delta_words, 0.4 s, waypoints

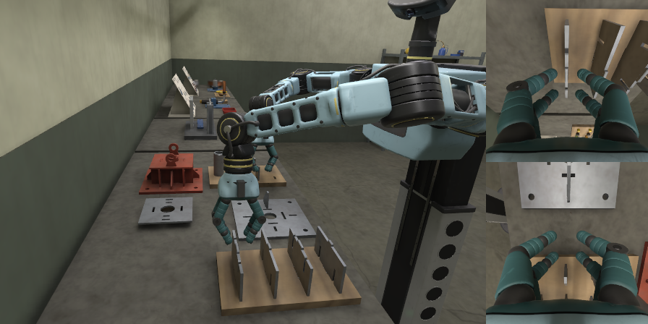R 80 402 1023, 4 94 -33, -99 0 -13, 27, tips 19 -22 131, 19 22 131, -19 22 131, -19 -22 131. L 2 373 564, 3 98 -20, 99 0 14, 28, tips 19 22 131, 19 -22 131, -19 -22 131, -19 22 131. Base. Camera 498, 1 35 94, 100 -3 0

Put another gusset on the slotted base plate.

R left 9 up 1 away 87 tipaway 6 open 1t500500500i500501500m500500500r500500500 L right 0 tipaway 0 open 1t500500500i500499500m500499500r500501500 B500500500
